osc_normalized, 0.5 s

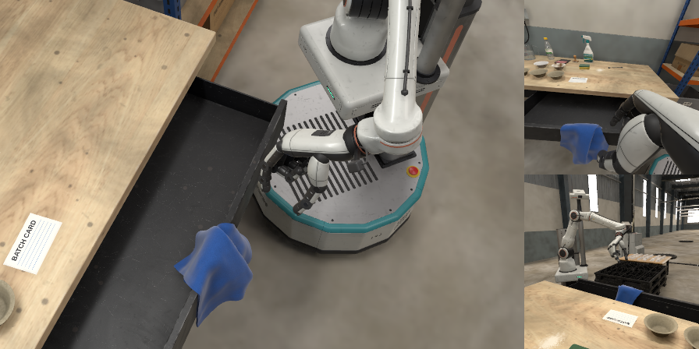R 494 435 1032, 42 24 -88, 50 -86 0, 37, tips 21 26 177, 21 107 178, 9 62 105, -14 57 93, -30 55 85. Camera 853 975 2239, -24 -43 -87, -92 40 6

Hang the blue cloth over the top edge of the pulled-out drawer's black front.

done
